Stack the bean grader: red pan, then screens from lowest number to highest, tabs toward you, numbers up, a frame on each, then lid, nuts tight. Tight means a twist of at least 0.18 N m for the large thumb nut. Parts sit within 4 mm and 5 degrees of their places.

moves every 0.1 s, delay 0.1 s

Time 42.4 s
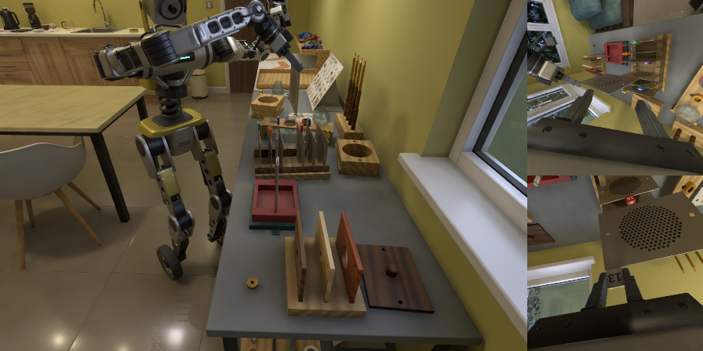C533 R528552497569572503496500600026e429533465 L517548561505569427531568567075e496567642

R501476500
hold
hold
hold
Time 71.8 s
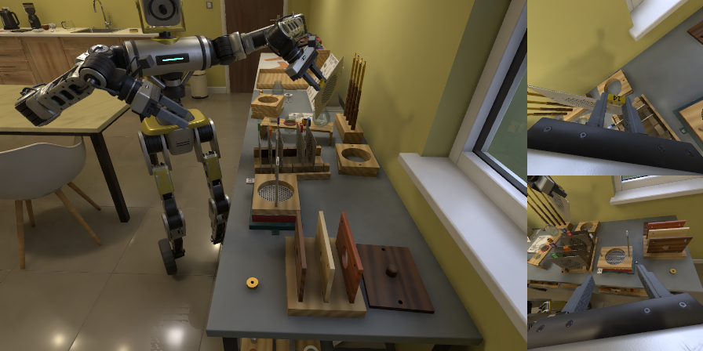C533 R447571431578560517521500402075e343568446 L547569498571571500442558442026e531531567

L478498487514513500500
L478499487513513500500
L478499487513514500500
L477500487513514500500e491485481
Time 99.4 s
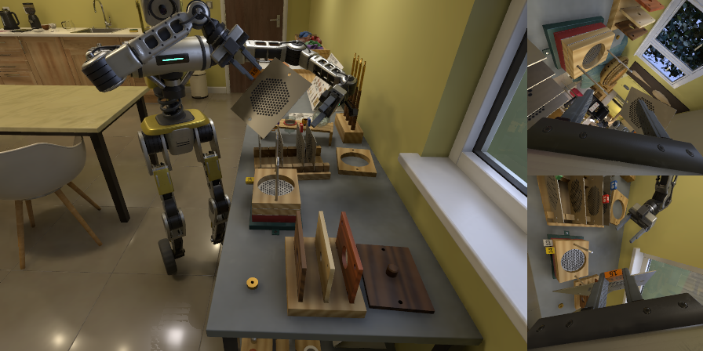C533 R492554472571571499566434535026e393546451 L543593485437530429516415450075e533558578

R494517482485487500500
R494517483486487500500
R495518484486487500500
R495520486486486500500
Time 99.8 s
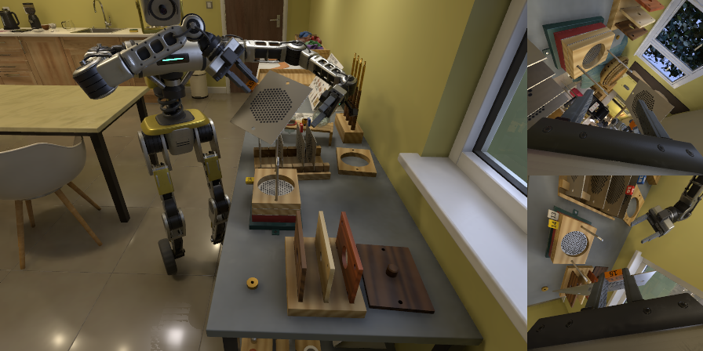C533 R489562464571571498557444560026e387550448 L543593485437530429516415450075e533558578

R496521488486486500500
R496522489486487500500
R496523491486487500500e491506497
R497523493486487500500
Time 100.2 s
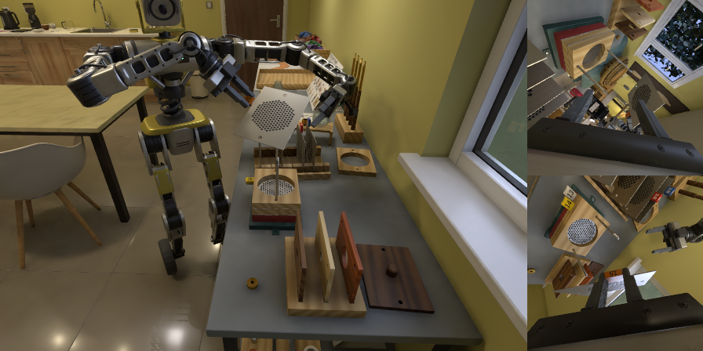C533 R488571459571571498542460581026e382555446 L543593485437530429516415450075e533558578

R498524495486487500500
R498525496486487501500
R499525497486487501500
R500524499486487500500
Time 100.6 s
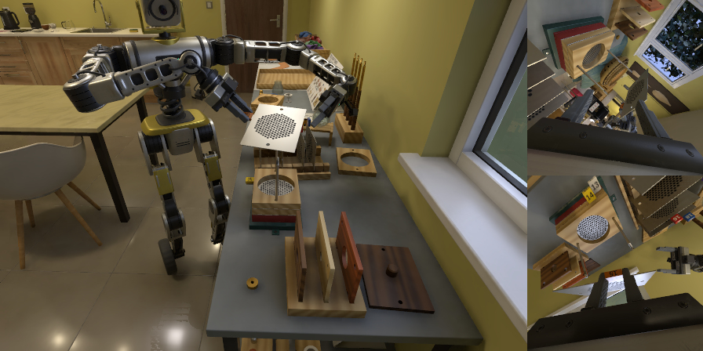C533 R487582457570571497525479594026e379558445 L543593485437530429516415450075e533558578

R499525500486487500500
R499524500487488500500
R500523500492492500500
R500520500496496500500
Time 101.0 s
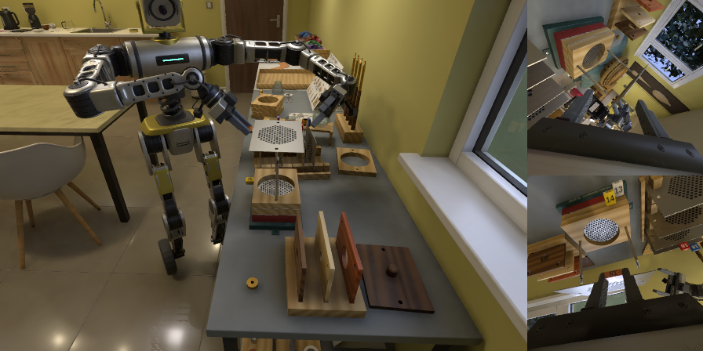C533 R487593457570571497507498600026e378562445 L543593485437530429516415450075e533558578

R500511500
hold
R500500501
hold
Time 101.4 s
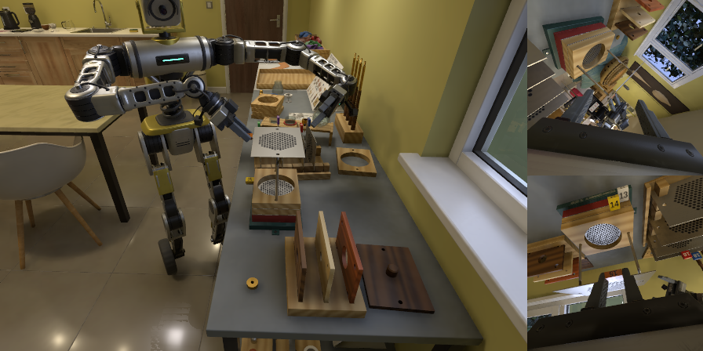C533 R487597457570571497505500600026e377565446 L543593485437530429516415450075e533558578

R500500500
R500501500
R500503499
R500504499
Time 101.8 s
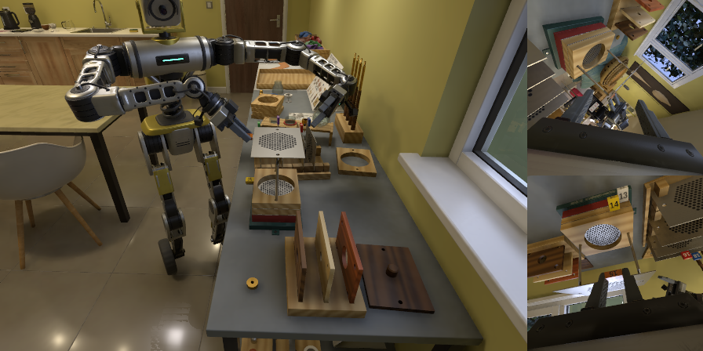C533 R487598457570571497505500600026e377565446 L543593485437530429516415450075e533558578

R500504500
R500504500
R500504500
R500504500
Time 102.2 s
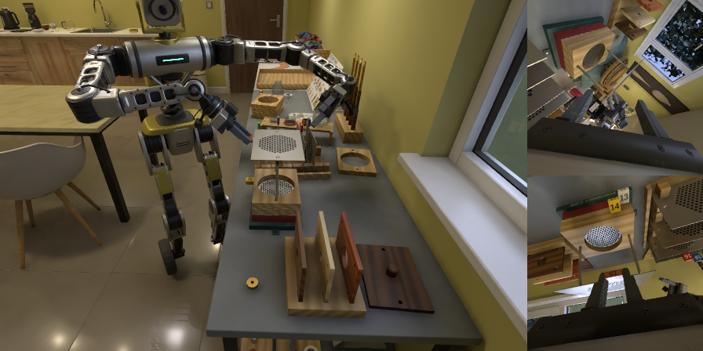C533 R487600457570571497505500600026e377566446 L543593485437530429516415450075e533558578

R500503500
hold
R500500500
R500500500
hold
R500502500
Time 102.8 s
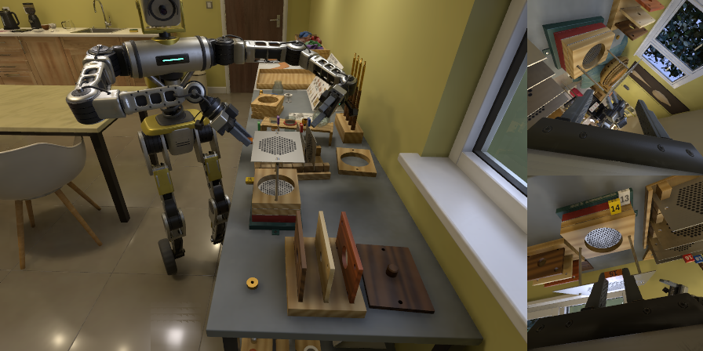C533 R487601457570571497505500600026e377567446 L543593485437530429516415450075e533558578

R500516500
R500533500
R500544501
R500548501
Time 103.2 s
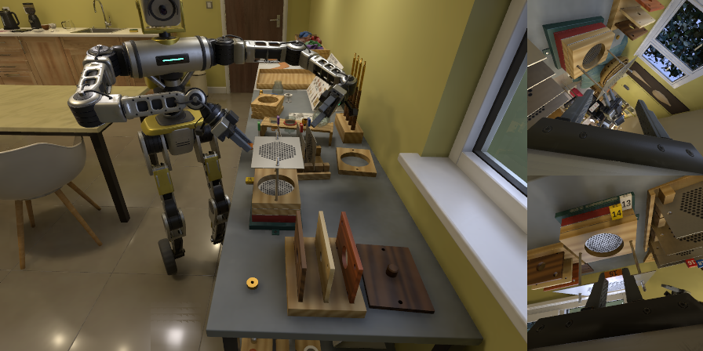C533 R487608457570571497505500600026e377571447 L543593485437530429516415450075e533558578

R500549500
R499545499
R499535499
R499525500
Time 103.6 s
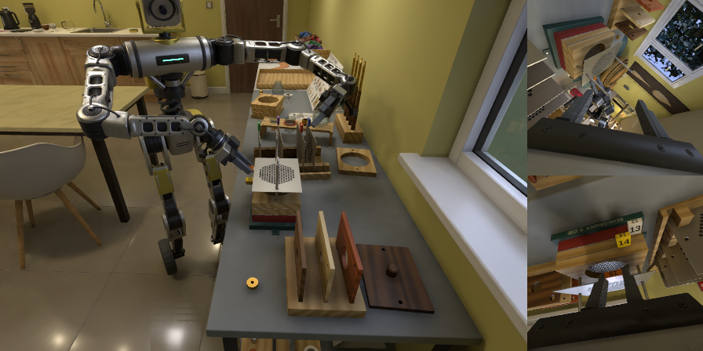C533 R487629457570571497505500600026e377581450 L543593485437530429516415450075e533558578

R500516500
R500511500500500500515e502500501
R500506500500500500509
hold
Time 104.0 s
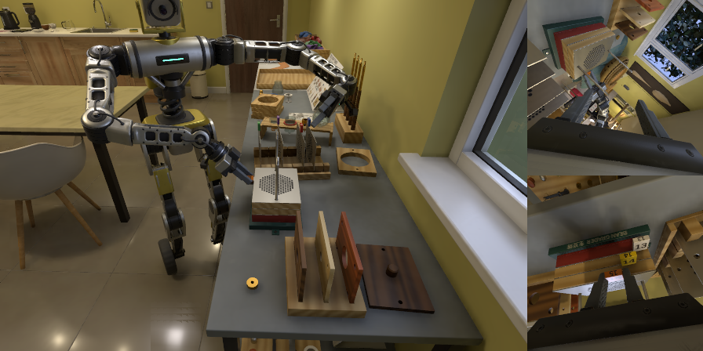C533 R487637457570571497505500600040e378584451 L543593485437530429516415450075e533558578

hold
hold
hold
R488487500 L505503506501502493463
R479476500499499500500 L510506511501504486500
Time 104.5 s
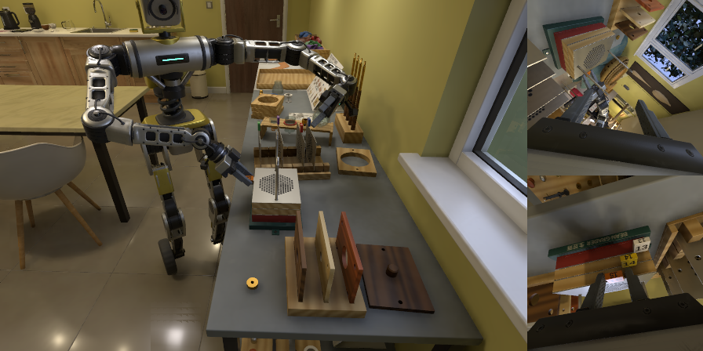C533 R487638457570571497505500600035e378584451 L543594485437530429516415450075e533558578

R484481500e487476488 L508504509500503489500
Re503469490
Re511465492
Re513464494
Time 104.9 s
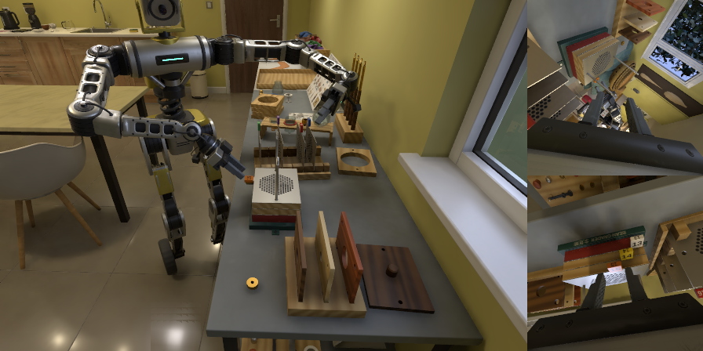C533 R481631457570571497504501600035e373575447 L546595488439539431502414449038e533557579

Re515465497
Re513466499
Re516470502
Re515473503 Le500501500
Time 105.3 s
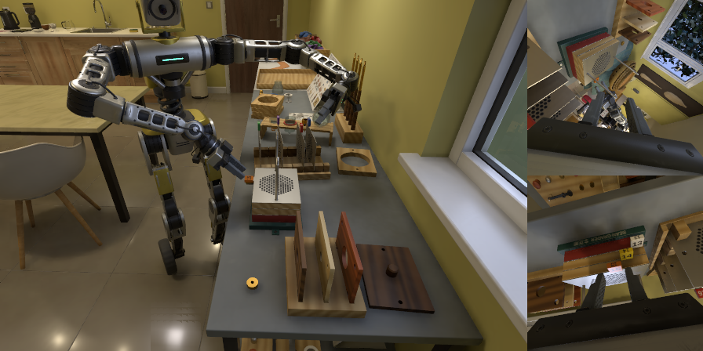C533 R481631457570571497504501600035e379560445 L546595488439539431502414449038e533557579

Re513475504
Re513479505
Re513480506
Re512484506
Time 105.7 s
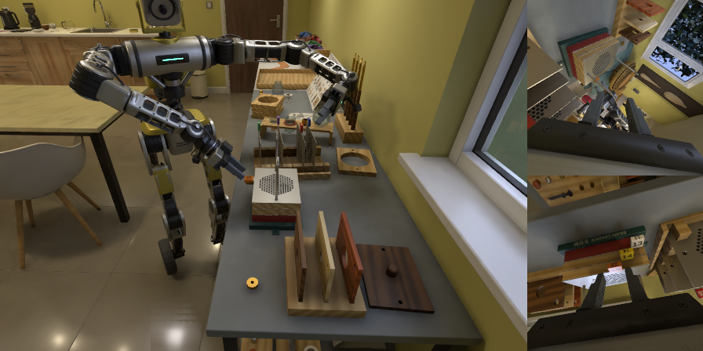C533 R481631457570571497504501600035e385550447 L546595488439539431502414449038e533557579

Re511486506
Re510487506
Re509488506
Re509490506
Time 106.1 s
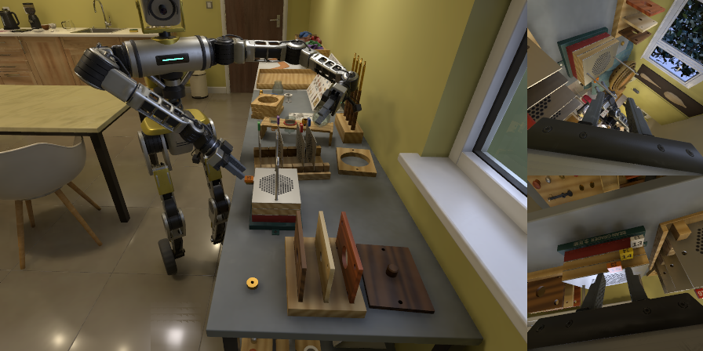C533 R481631457570571497504501600035e389544450 L546595488439539431502414449038e533557579

Re509491506
Re507492505
Re507493505
Re508492506
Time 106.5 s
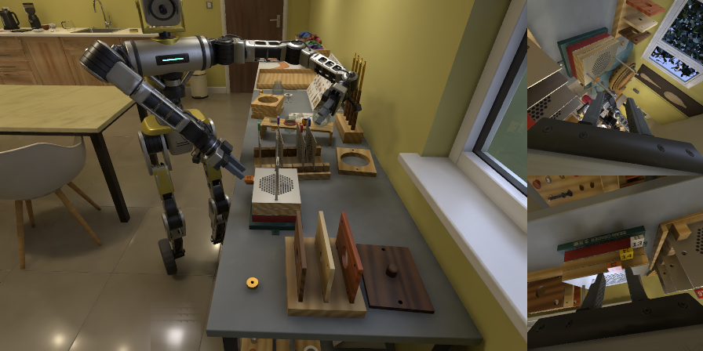C533 R481631457570571497504501600035e393540452 L546595488439539431502414449038e533557579

Re507492506
Re507493506
R498491500497498500540 L503504503501501496500
R496475501492492500500e500471510 L509510509501504489500
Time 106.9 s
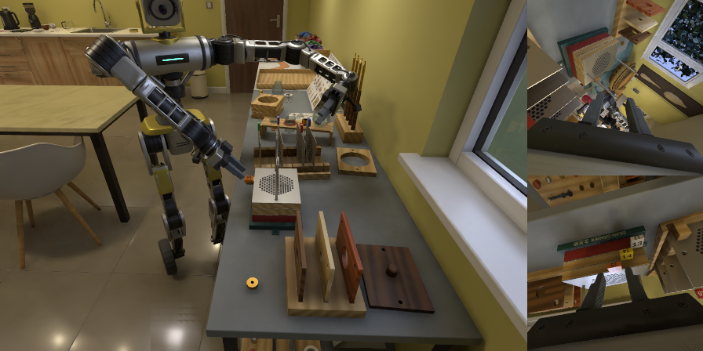C533 R481631457570571497504501600035e396537454 L546595488439539431502414449038e533557579

R492464502487488500500e496461513 L513515513501506484500
R489462504486487500500e491460513 L513517514501507483500
R486463504486488501500e487463513 L512518514502507483500
R484464504486488501500e484464514 L513518514502508484500
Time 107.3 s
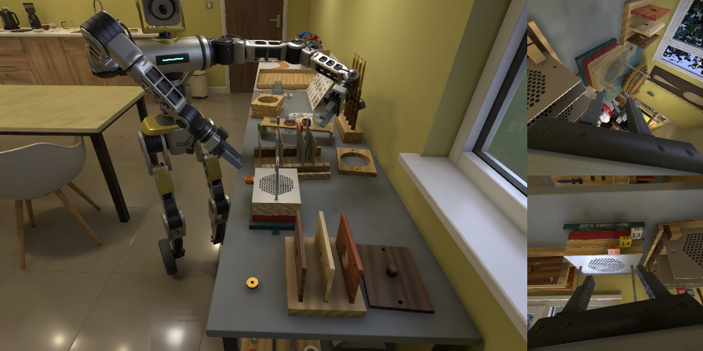C533 R478618458571571496489517598075e395522459 L551601493443552436481416449038e533557579

R483464506486487500500 L513518514502508484500
R481466506486487501500 L513518514503509484500
R480467506486487501500 L513518514503509484500
R480467506486487501500 L513518513503509484500
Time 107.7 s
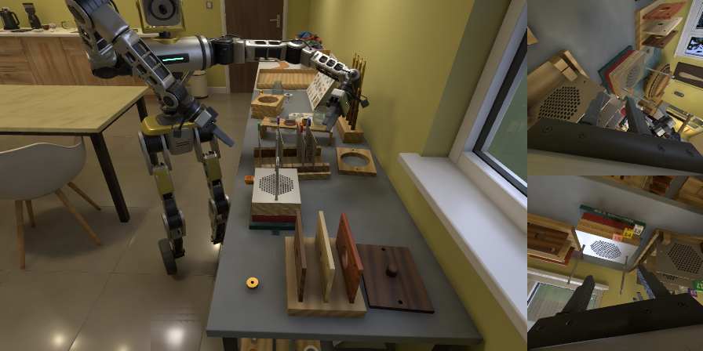C533 R470602460571570494471537588075e387507466 L556609499450567445455426450038e533556578

R480467505486488501500 L513518513503510485500
R480467505486488501500 L513517513503511486500
R480467505486487501500 L514518514504511486500
R479467505486487501500 L514518514505511486500
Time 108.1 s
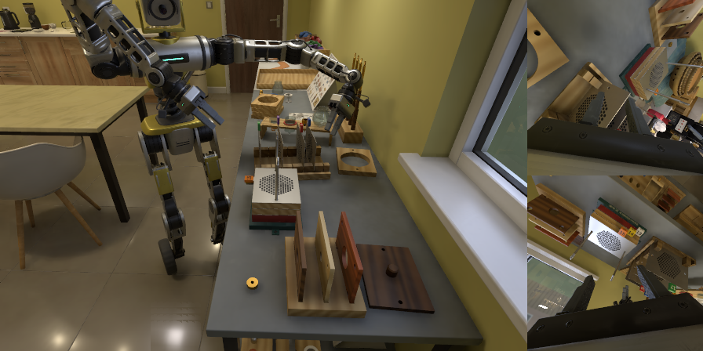C533 R461588463571570492455554571075e375495474 L562617505459579455433440456038e533557578

R479467506486487501500 L513517514505511486500
R480466506486487501500 L513517515505512486500
R480466506486488502500 L513517515505512487500
R480466506486488502500 L513517513506512488500
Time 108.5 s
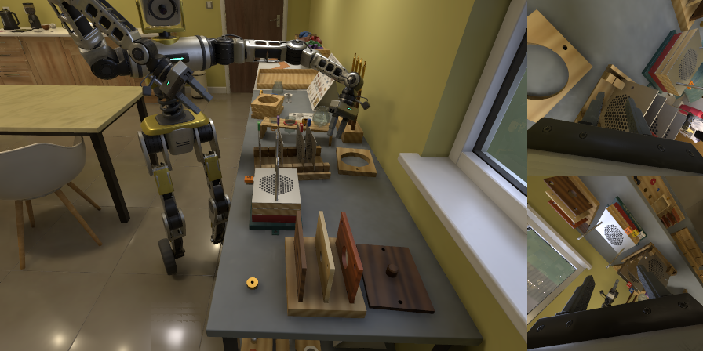C533 R452573465572569491442566548075e358489480 L568624511470589467415459466038e533557577

R481466507486488501500 L514517513506513488500
R480467507486487501500e455513500 L513517513506513489500
R479467506486487502500e455521492 L513518513507513489500
R479467505486488502500e458527487 L512518512508513489500
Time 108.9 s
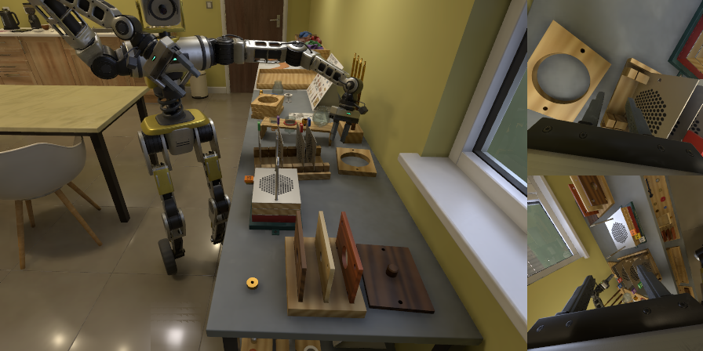C533 R443558469572569489434572521075e338491484 L574632517481596479404477481038e534558575

R478468505486488502500e463529486 L511519512508513490500
R475471507486488502500e467531487 L510520512508513491500
R478485507487489502500e475529488 L509521510507512492500
R485506504489490502500e486523488 L506522506506510493500e500504490
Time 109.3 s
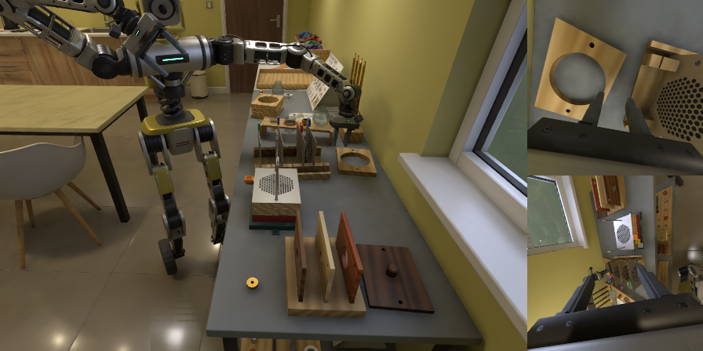C533 R433544471572568487431572493075e321503479 L579640522493600493400493499038e534559572

R493514502493493502500e494515490 L503518503504506496500
R498509501497497501500 L502508501502502498500
hold
hold
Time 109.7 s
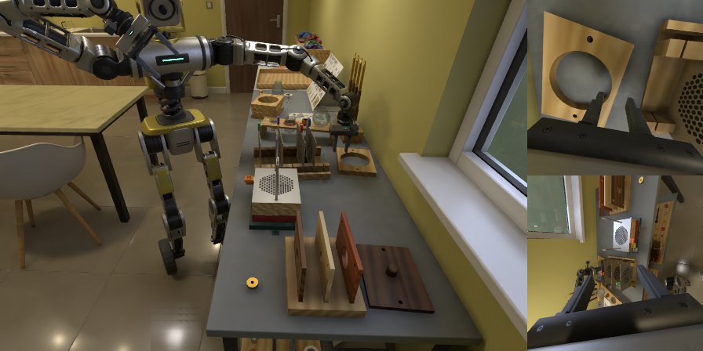C533 R429547472572569486430568477075e317510475 L581647524500600500400500509038e534561569

hold
L501512502500505500500
L502523505499509500500
L501525504500507500500
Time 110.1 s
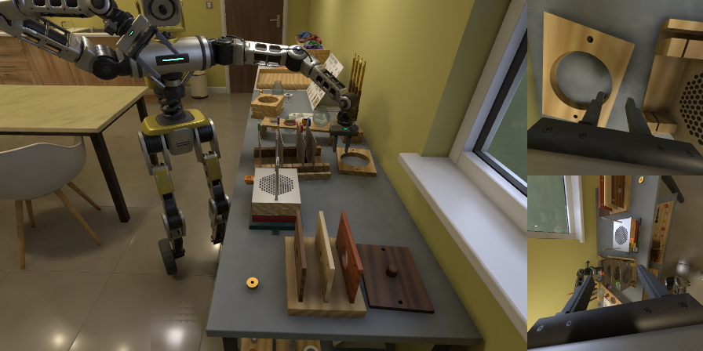C533 R429547473572569487430568477075e317510475 L581649524500600500401500512038e534562568

L500520501500502500500
L500515499
L500511500
L500506500
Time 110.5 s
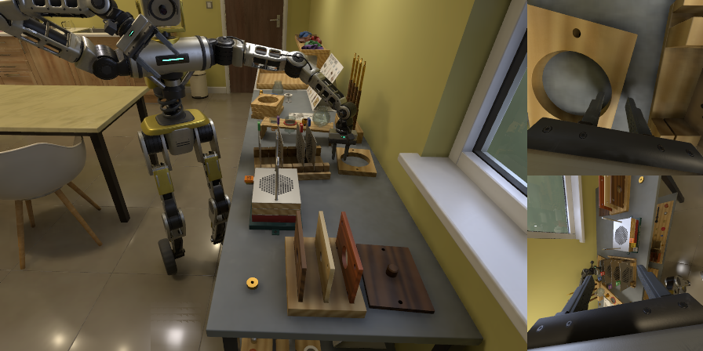C533 R429547473572569487430568478075e317510475 L581658525500600500402500517038e533567565

hold
hold
L500500500500500500462
hold
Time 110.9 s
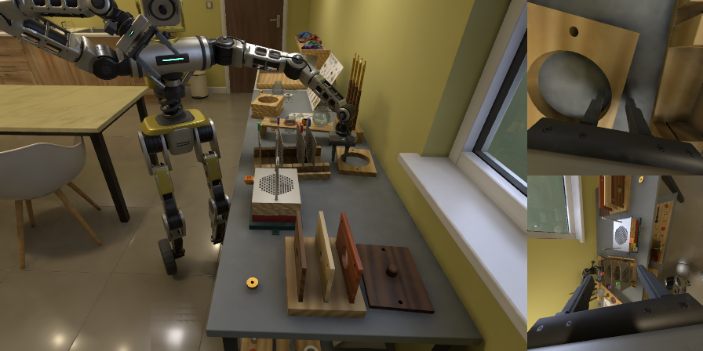C533 R429547473572569487430568478075e317510475 L581660525500600500402500517038e532568564

hold
hold
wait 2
L500491500
L500482500
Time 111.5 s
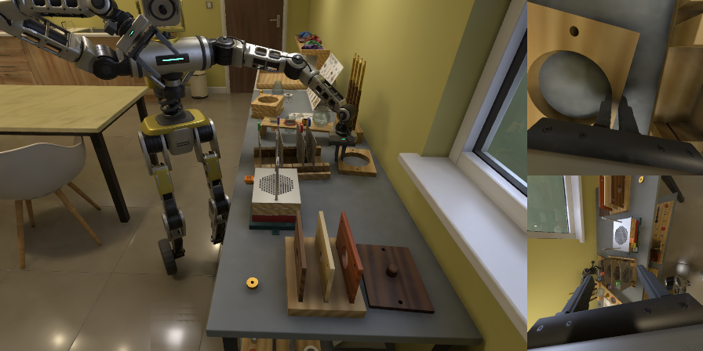C533 R429547473572569487430568477075e317510475 L581660525500600500401500517012e532568564

L501476500
L500476500
L500484500
hold
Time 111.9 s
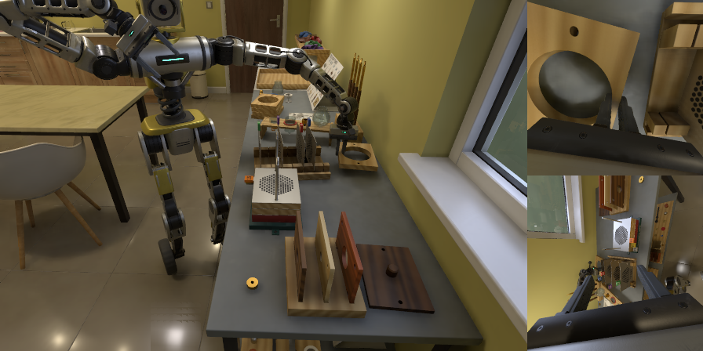C533 R429547473572569487430568478075e317510475 L581651525499600500402499517012e533563568

hold
hold
L496482495
L490466490500499499500
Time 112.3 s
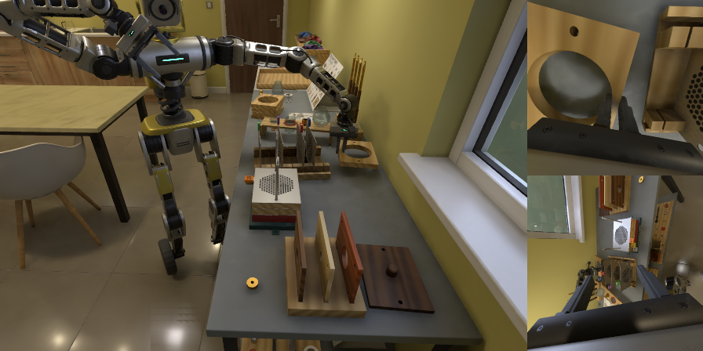C533 R429547473571569487430568478075e317510475 L581649525499600500401499517012e533563569

L482459483
L474462478
L470466474500499500500
L468469473e501488500
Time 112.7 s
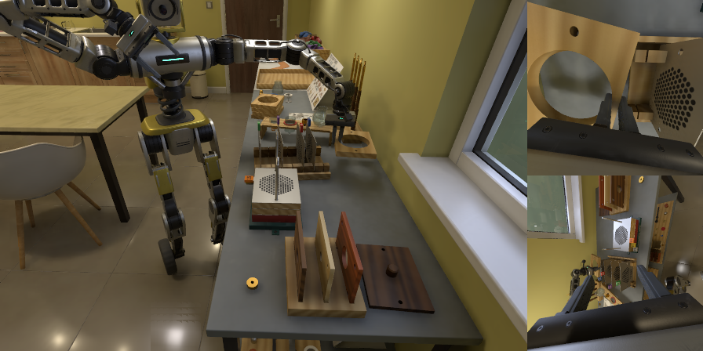C533 R429547473572569487430568478075e317510475 L572633518500600500401500516012e534556574

L466470471499499500500e500488495
L465471469499499500500e500489492
L465472470500499500500
L466472471500499500500
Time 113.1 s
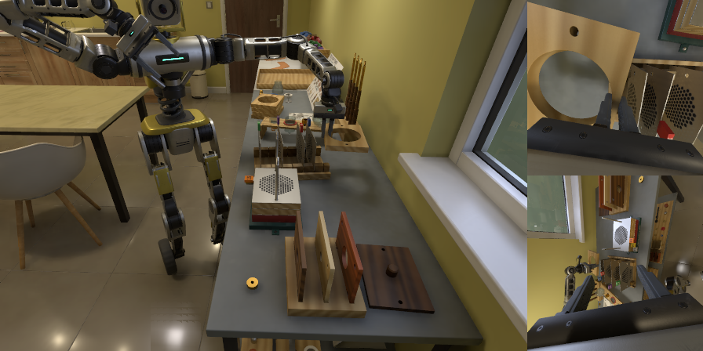C533 R429547473571569487430568478075e317510475 L557620505500600499401500514012e534551573

L466472472
L466472471500499499500
L466472470500499499500
L466472470500499500500
